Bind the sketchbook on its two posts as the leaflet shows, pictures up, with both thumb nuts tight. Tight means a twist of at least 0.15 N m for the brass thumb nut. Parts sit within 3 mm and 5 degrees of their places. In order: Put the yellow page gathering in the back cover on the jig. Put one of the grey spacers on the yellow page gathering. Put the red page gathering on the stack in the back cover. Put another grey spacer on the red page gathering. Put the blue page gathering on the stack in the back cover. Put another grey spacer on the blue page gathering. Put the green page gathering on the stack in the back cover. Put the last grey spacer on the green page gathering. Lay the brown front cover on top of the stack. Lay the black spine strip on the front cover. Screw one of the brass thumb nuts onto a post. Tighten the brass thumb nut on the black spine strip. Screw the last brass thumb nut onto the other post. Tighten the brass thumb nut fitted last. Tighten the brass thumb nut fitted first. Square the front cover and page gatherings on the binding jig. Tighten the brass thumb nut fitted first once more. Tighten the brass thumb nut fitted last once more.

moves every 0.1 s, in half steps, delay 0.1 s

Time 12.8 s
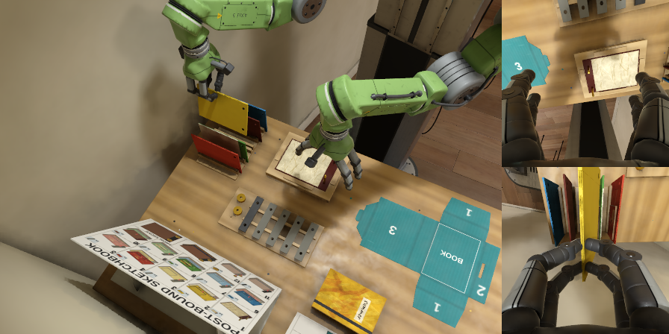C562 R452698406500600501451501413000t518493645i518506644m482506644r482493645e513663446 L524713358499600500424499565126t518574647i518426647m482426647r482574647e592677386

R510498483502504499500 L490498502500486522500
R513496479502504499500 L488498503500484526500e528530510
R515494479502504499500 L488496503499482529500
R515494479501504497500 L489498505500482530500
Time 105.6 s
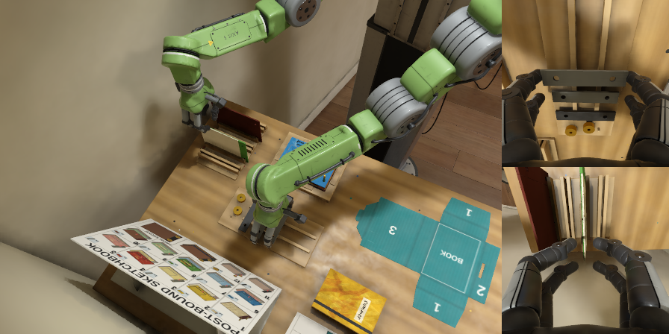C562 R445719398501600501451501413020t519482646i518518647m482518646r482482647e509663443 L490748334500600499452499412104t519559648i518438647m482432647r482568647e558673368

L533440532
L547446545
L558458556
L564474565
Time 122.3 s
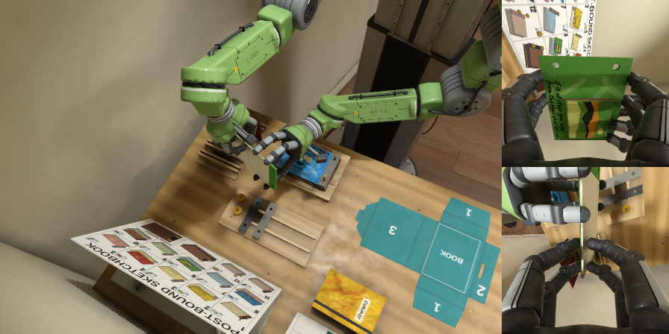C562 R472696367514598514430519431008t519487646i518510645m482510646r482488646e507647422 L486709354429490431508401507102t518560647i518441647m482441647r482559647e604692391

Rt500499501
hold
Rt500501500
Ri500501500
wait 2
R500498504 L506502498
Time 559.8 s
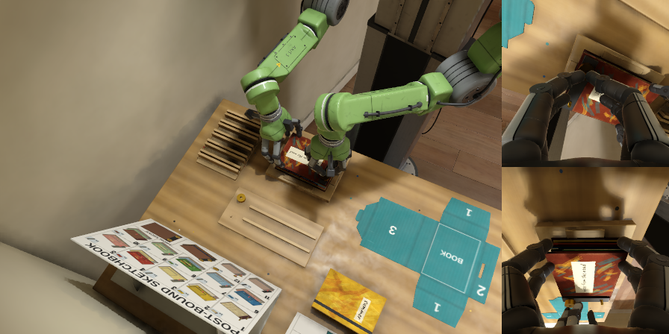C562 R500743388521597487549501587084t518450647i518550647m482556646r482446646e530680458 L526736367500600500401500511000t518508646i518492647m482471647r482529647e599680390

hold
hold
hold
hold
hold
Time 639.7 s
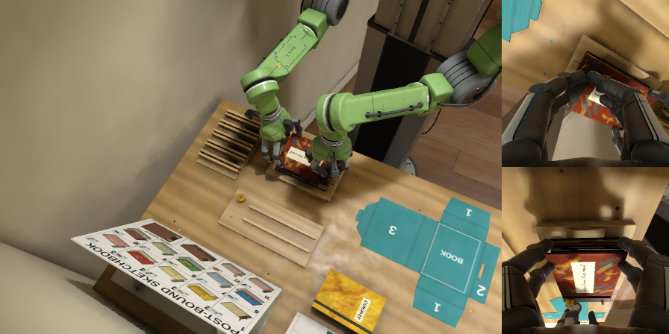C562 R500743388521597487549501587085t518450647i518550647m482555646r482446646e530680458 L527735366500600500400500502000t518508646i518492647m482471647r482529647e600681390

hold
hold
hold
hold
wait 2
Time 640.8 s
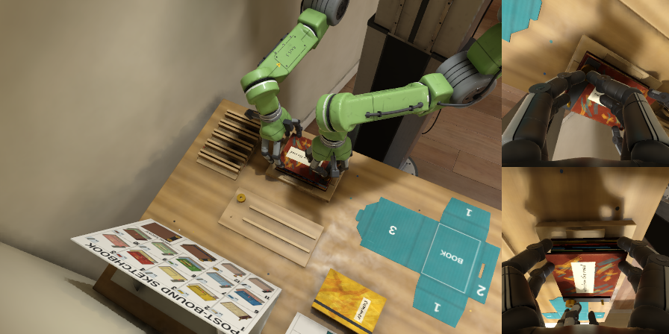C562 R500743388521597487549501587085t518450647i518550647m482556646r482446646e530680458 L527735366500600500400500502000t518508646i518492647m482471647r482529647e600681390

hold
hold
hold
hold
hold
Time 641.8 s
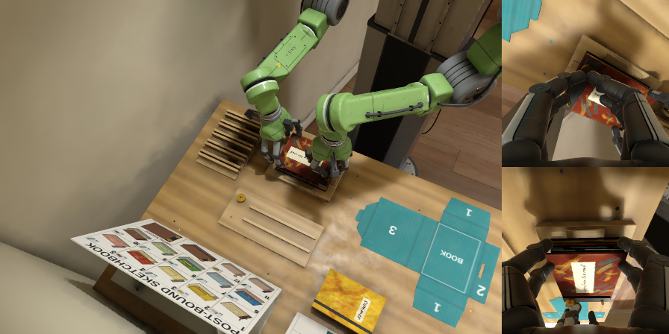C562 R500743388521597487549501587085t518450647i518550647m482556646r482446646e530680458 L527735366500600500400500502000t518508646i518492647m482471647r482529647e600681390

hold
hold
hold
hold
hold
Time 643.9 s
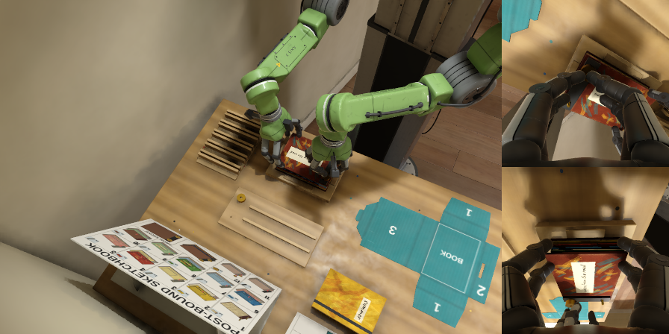C562 R500743388521597487549501587085t518450647i518550647m482556646r482446646e530680458 L527735366500600500400500502000t518508646i518492647m482471647r482529647e600681390

hold
hold
hold
hold
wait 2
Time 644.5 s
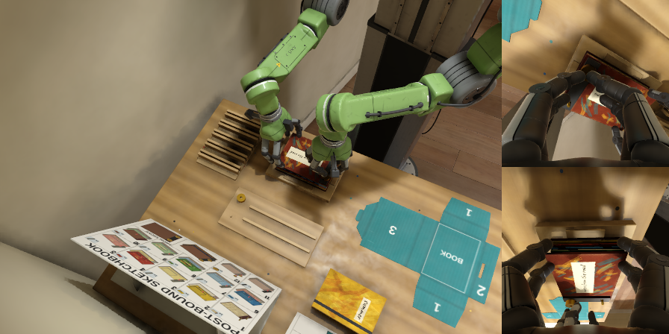C562 R500743388521597487549501587085t518450647i518550647m482556646r482446646e530680458 L527735366500600500400500502000t518508646i518492647m482471647r482529647e600681390

hold
hold
hold
hold
hold
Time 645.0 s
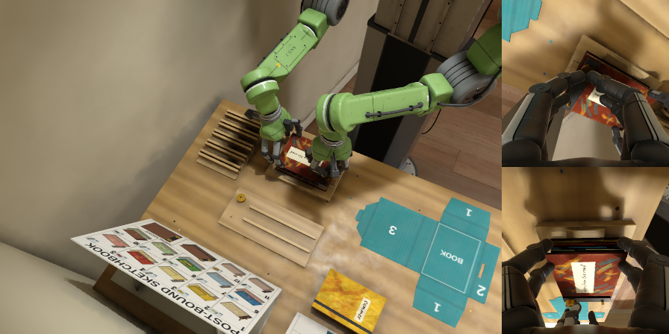C562 R500743388521597487549501587085t518450647i518550647m482556646r482446646e530680458 L527735366500600500400500502000t518508646i518492647m482471647r482529647e600681390

hold
hold
hold
hold
hold
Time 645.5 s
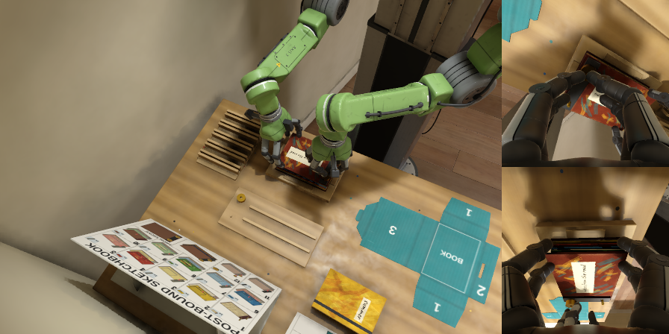C562 R500743388521597487549501587085t518450647i518550647m482556646r482446646e530680458 L527735366500600500400500502000t518508646i518492647m482471647r482529647e600681390

hold
hold
hold
hold
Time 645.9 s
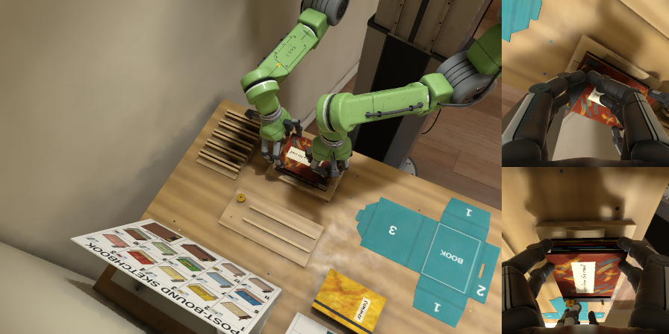C562 R500743388521597487549501587085t518450647i518550647m482556646r482446646e530680458 L527735366500600500400500502000t518508646i518492647m482471647r482529647e600681390

hold
hold
hold
hold
hold
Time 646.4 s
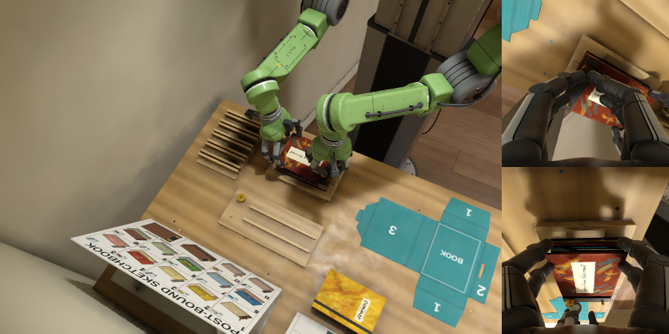C562 R500743388521597487549501587085t518450647i518550647m482556646r482446646e530680458 L527735366500600500400500502000t518508646i518492647m482471647r482529647e600681390

hold
hold
hold
hold
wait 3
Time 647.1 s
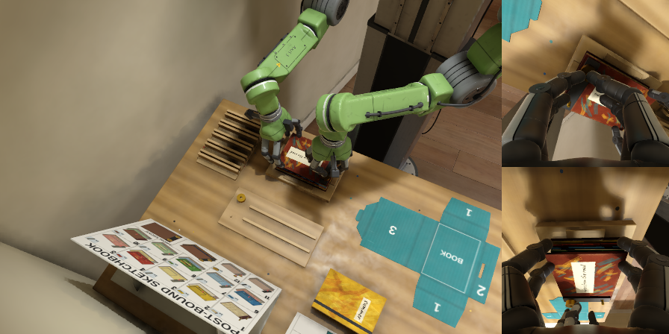C562 R500743388521597487549501587085t518450647i518550647m482556646r482446646e530680458 L527735366500600500400500502000t518508646i518492647m482471647r482529647e600681390

hold
hold
hold
hold
hold
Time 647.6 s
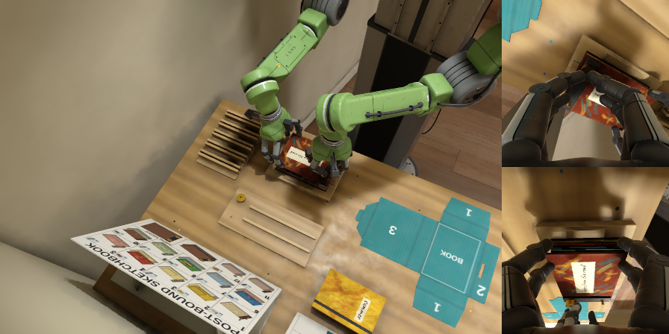C562 R500743388521597487549501587085t518450647i518550647m482556646r482446646e530680458 L527735366500600500400500502000t518508646i518492647m482471647r482529647e600681390

hold
hold
hold
hold
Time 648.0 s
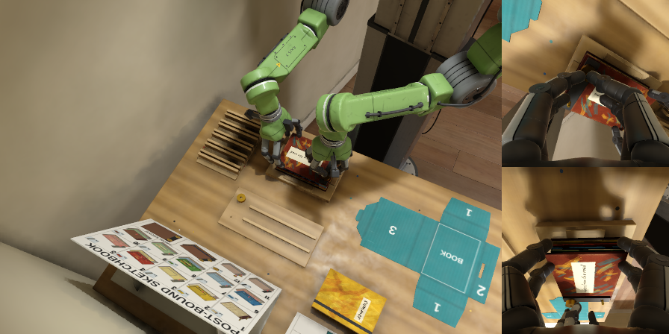C562 R500743388521597487549501587085t518450647i518550647m482556646r482446646e530680458 L527735366500600500400500502000t518508646i518492647m482471647r482529647e600681390

hold
hold
hold
hold
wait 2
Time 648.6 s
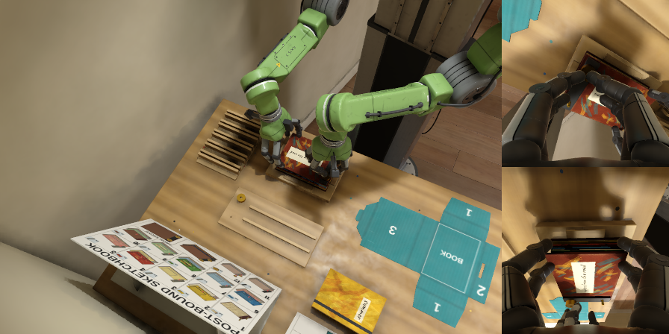C562 R500743388521597487549501587085t518450647i518550647m482556646r482446646e530680458 L527735366500600500400500502000t518508646i518492647m482471647r482529647e600681390

hold
hold
hold
hold
hold
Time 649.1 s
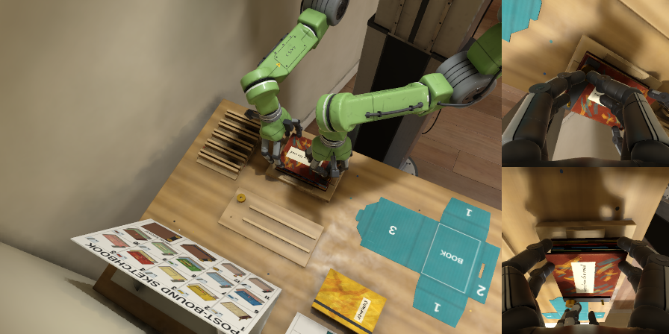C562 R500743388521597487549501587085t518450647i518550647m482556646r482446646e530680458 L527735366500600500400500502000t518508646i518492647m482471647r482529647e600681390

hold
hold
hold
hold
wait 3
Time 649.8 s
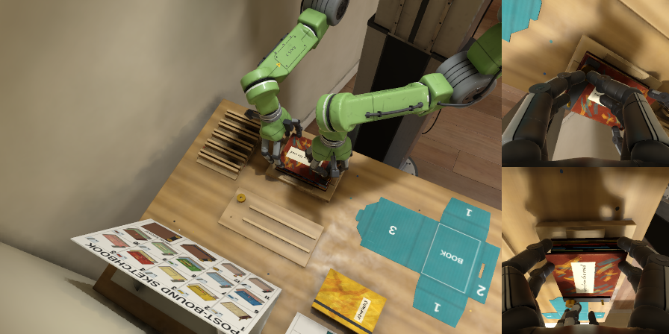C562 R500743388521597487549501587085t518450647i518550647m482556646r482446646e530680458 L527735366500600500400500502000t518508646i518492647m482471647r482529647e600681390

hold
hold
hold
hold
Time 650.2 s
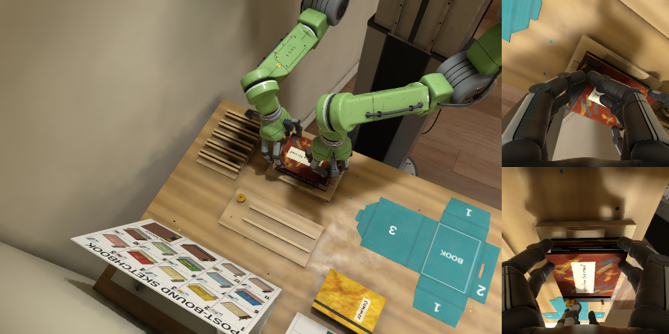C562 R500743388521597487549501587085t518450647i518550647m482556646r482446646e530680458 L527735366500600500400500502000t518508646i518492647m482471647r482529647e600681390

hold
hold
hold
hold
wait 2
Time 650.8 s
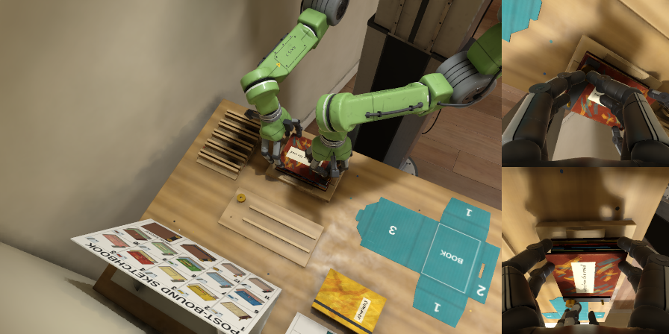C562 R500743388521597487549501587085t518450647i518550647m482556646r482446646e530680458 L527735366500600500400500502000t518508646i518492647m482471647r482529647e600681390

hold
hold
hold
hold
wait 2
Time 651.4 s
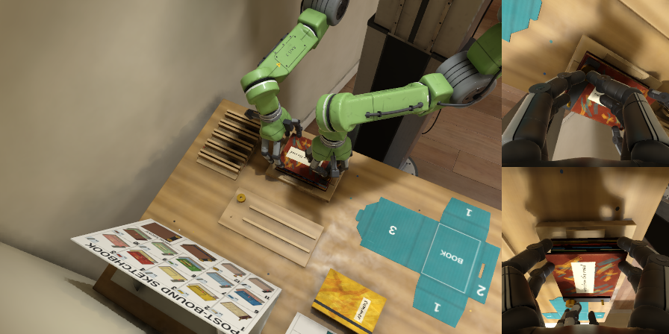C562 R500743388521597487549501587085t518450647i518550647m482556646r482446646e530680458 L527735366500600500400500502000t518508646i518492647m482471647r482529647e600681390

hold
hold
hold
hold
hold
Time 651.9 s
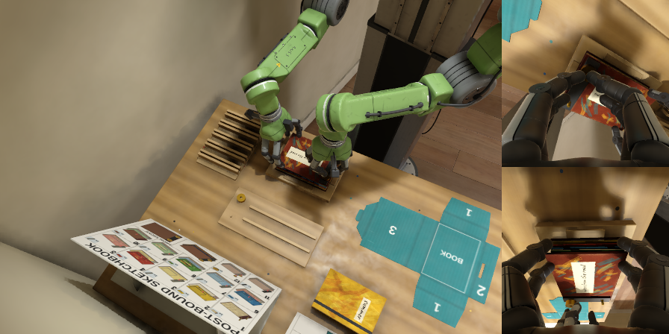C562 R500743388521597487549501587085t518450647i518550647m482556646r482446646e530680458 L527735366500600500400500502000t518508646i518492647m482471647r482529647e600681390

hold
hold
hold
hold
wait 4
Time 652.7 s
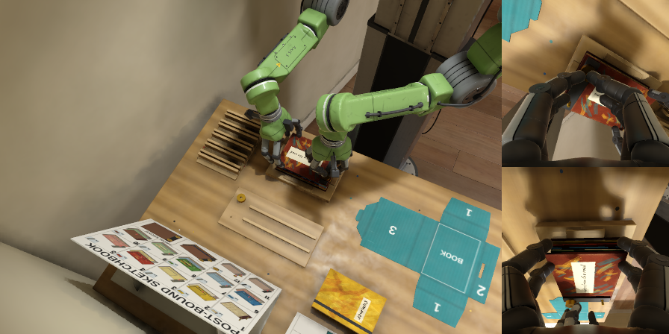C562 R500743388521597487549501587085t518450647i518550647m482556646r482446646e530680458 L527735366500600500400500502000t518508646i518492647m482471647r482529647e600681390

hold
hold
hold
hold
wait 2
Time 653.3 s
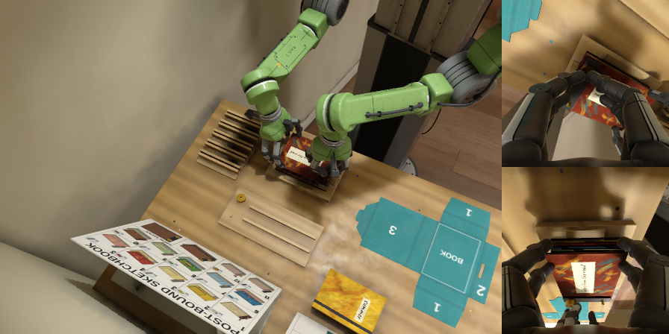C562 R500743388521597487549501587085t518450647i518550647m482556646r482446646e530680458 L527735366500600500400500502000t518508646i518492647m482471647r482529647e600681390

hold
hold
hold
hold
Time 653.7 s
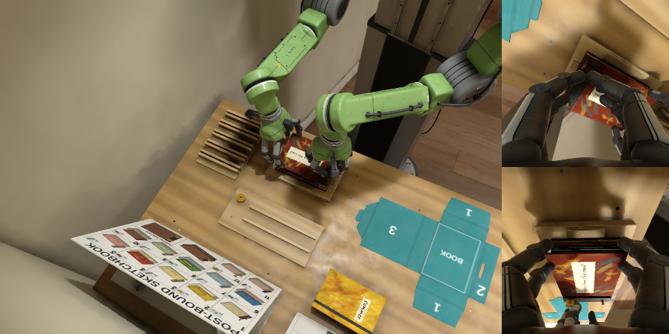C562 R500743388521597487549501587085t518450647i518550647m482556646r482446646e530680458 L527735366500600500400500502000t518508646i518492647m482471647r482529647e600681390

hold
hold
hold
hold
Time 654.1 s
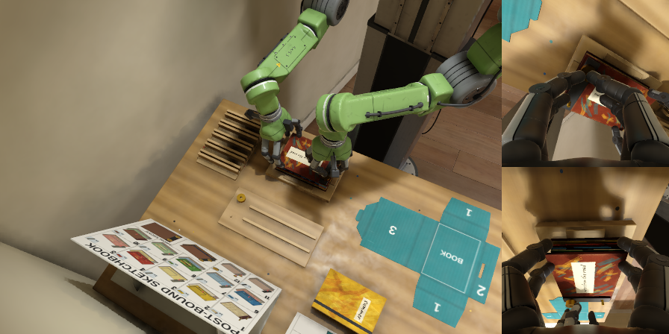C562 R500743388521597487549501587085t518450647i518550647m482556646r482446646e530680458 L527735366500600500400500502000t518508646i518492647m482471647r482529647e600681390

hold
hold
hold
hold
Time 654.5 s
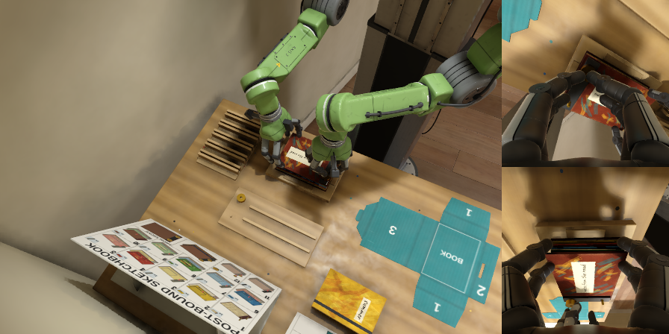C562 R500743388521597487549501587085t518450647i518550647m482556646r482446646e530680458 L527735366500600500400500502000t518508646i518492647m482471647r482529647e600681390

hold
hold
hold
hold
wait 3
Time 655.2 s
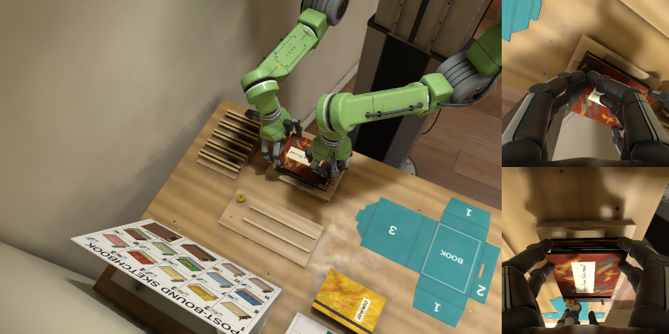C562 R500743388521597487549501587085t518450647i518550647m482556646r482446646e530680458 L527735366500600500400500502000t518508646i518492647m482471647r482529647e600681390

hold
hold
hold
hold
hold
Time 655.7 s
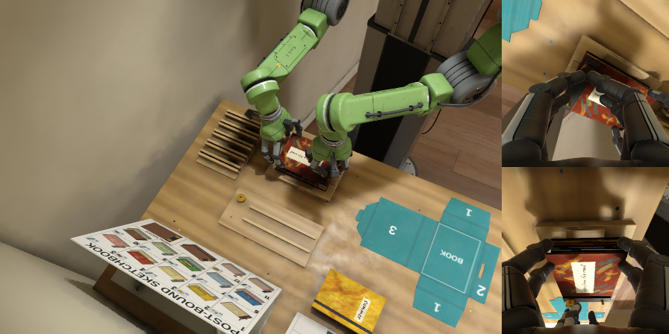C562 R500743388521597487549501587085t518450647i518550647m482556646r482446646e530680458 L527735366500600500400500502000t518508646i518492647m482471647r482529647e600681390

hold
hold
hold
hold
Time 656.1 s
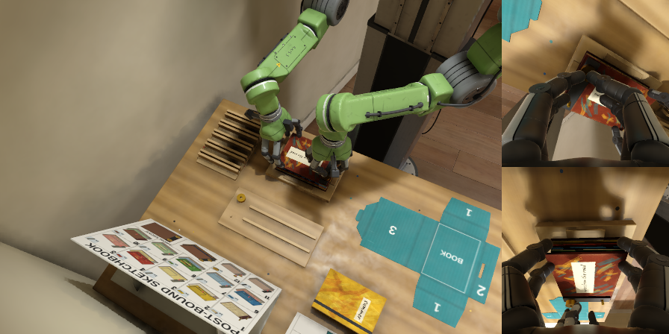C562 R500743388521597487549501587085t518450647i518550647m482556646r482446646e530680458 L527735366500600500400500502000t518508646i518492647m482471647r482529647e600681390

hold
hold
hold
hold
hold
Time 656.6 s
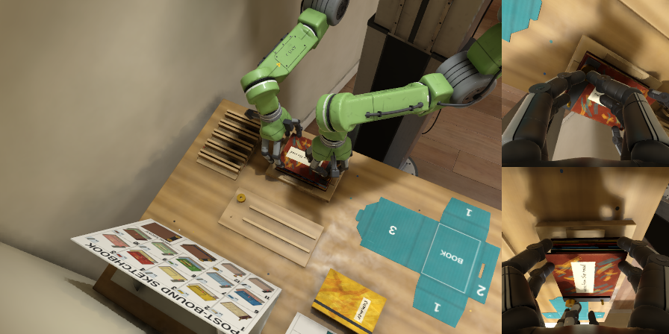C562 R500743388521597487549501587085t518450647i518550647m482556646r482446646e530680458 L527735366500600500400500502000t518508646i518492647m482471647r482529647e600681390

hold
hold
hold
hold
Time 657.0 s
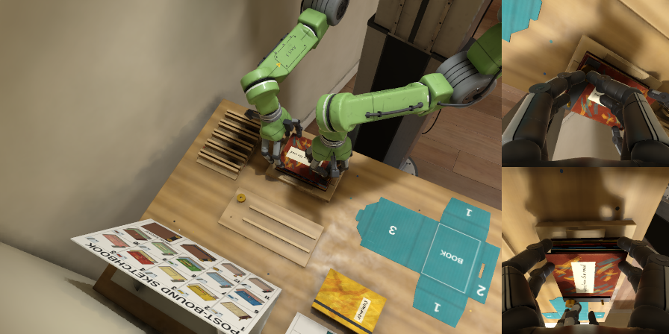C562 R500743388521597487549501587085t518450647i518550647m482556646r482446646e530680458 L527735366500600500400500502000t518508646i518492647m482471647r482529647e600681390

hold
hold
hold
hold
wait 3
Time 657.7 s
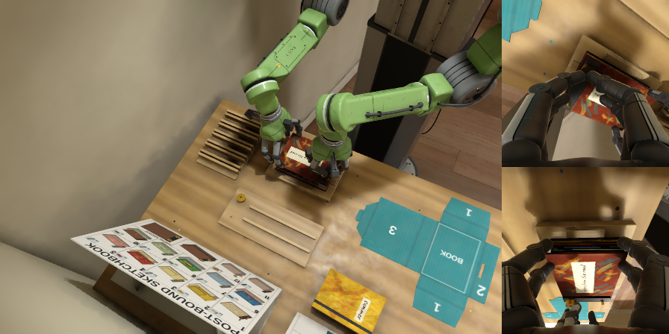C562 R500743388521597487549501587085t518450647i518550647m482556646r482446646e530680458 L527735366500600500400500502000t518508646i518492647m482471647r482529647e600681390

hold
hold
hold
hold
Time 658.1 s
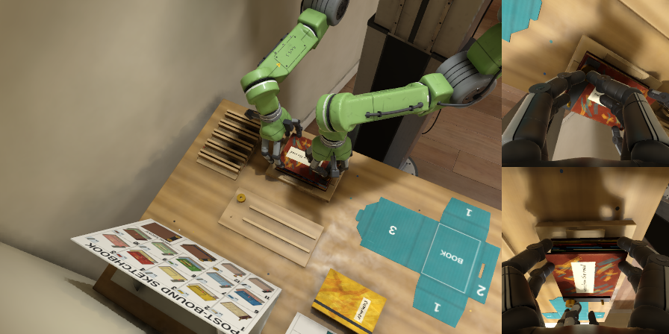C562 R500743388521597487549501587085t518450647i518550647m482556646r482446646e530680458 L527735366500600500400500502000t518508646i518492647m482471647r482529647e600681390

hold
hold
hold
hold
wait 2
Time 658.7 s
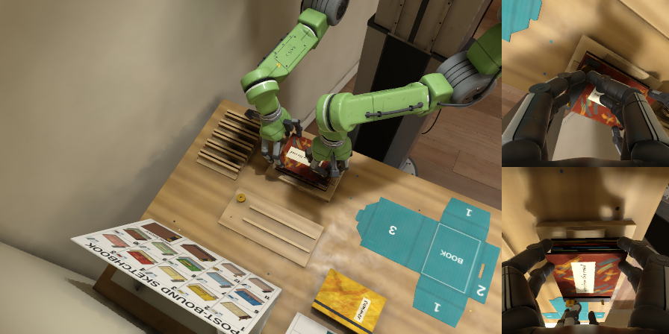C562 R500743388521597487549501587085t518450647i518550647m482556646r482446646e530680458 L527735366500600500400500502000t518508646i518492647m482471647r482529647e600681390

hold
hold
hold
hold
hold
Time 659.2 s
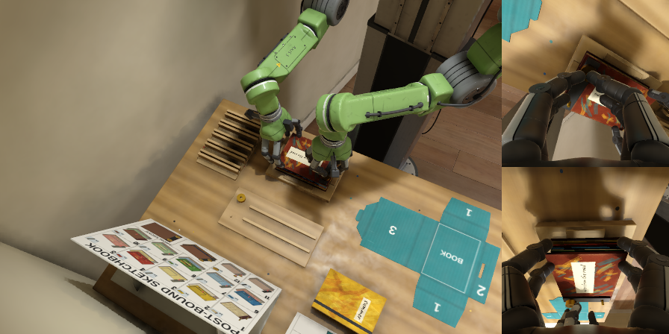C562 R500743388521597487549501587085t518450647i518550647m482556646r482446646e530680458 L527735366500600500400500502000t518508646i518492647m482471647r482529647e600681390

hold
hold
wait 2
Lt500502500i500497500m500502500r500499500
Lt500518500i500491499m500511501r500490501
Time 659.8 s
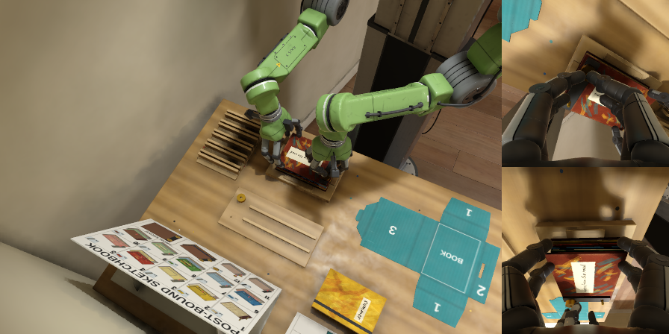C562 R500743388521597487549501587085t518450647i518550647m482556646r482446646e530680458 L527735366500600500400500502000t518508646i518492647m482471647r482529647e600681390

Li500490499
Li500489500m500512500r500489500
Li500488501m500511499r500489499
hold
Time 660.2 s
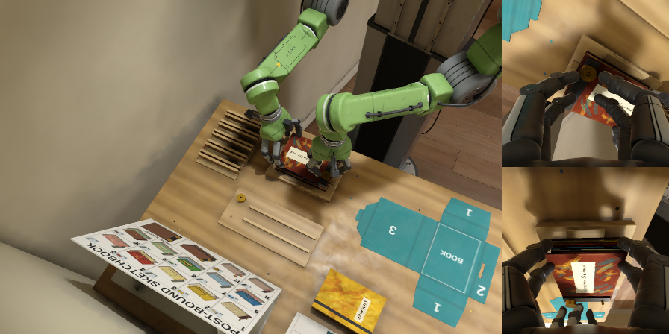C562 R500743388521597487549501587085t518450647i518550647m482556646r482446646e530680458 L527735366500600500400500502027t518525647i518482646m482481648r482520647e600681390

hold
hold
hold
hold
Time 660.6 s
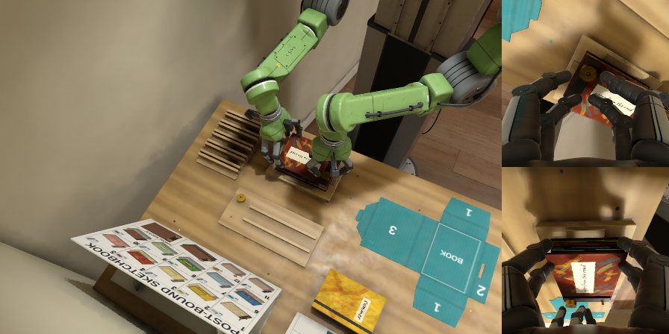C562 R500743388521597487549501587085t518450647i518550647m482556646r482446646e530680458 L527735366500600500400500502036t518526647i518474647m482489647r482512647e600681390

hold
hold
L496498495500504500500
L488496488500510500500
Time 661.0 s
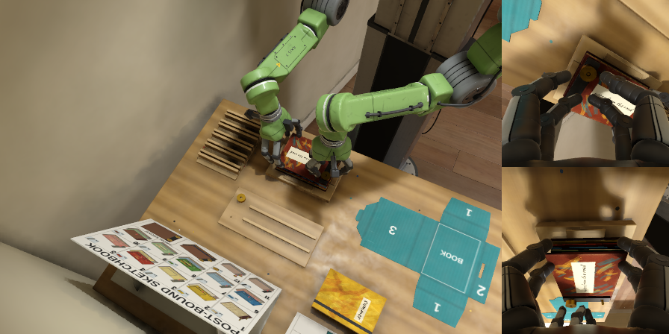C562 R500743388521597487549501587085t518450647i518550647m482556646r482446646e530680458 L527735366500600500400500502036t518526646i518474647m482489647r482512647e600681390

L478494474500520500500
L473494466501528502500
L462496461501532502500
L457500464500534500500
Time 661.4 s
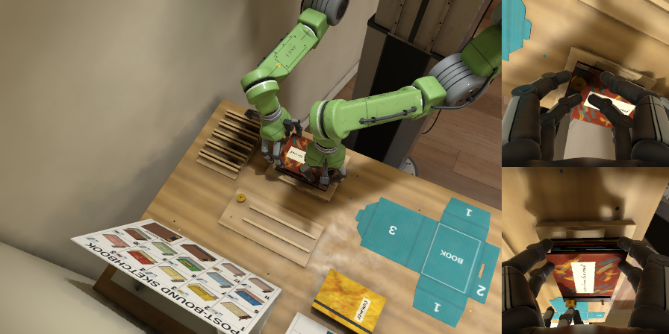C562 R500743388521597487549501587085t518450647i518550647m482556646r482446646e530680458 L523734361500600500402500518036t518526646i518474647m482489647r482512646e595680388

L448502469498534501500
L444504475498536501500
L439504478498536501500
L439506478500534500500
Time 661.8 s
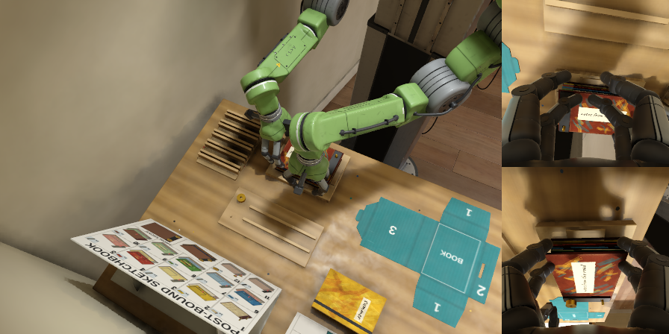C562 R500743388521597487549501587085t518450647i518550647m482556646r482446646e530680458 L511735355500600500409500541037t518526646i518474647m482489647r482512647e584679384

L438506476501534502500
Re500492500 L439506478501534502500e469492487
L433510491499534503500
L427516507500534500500
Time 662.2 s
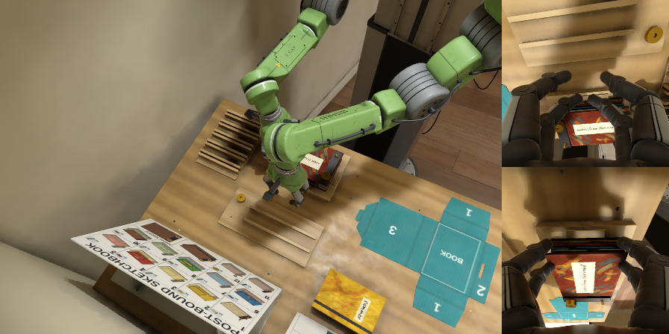C562 R500743388521597487549501587085t518450647i518550647m482556646r482446646e530680458 L499737350500600500422500562037t518526646i518474647m482489647r482512647e572676379

L422516515501536502500
L423516519499536503500
L424514521499534503500
Re500504500 L429516521501532502500e429452495
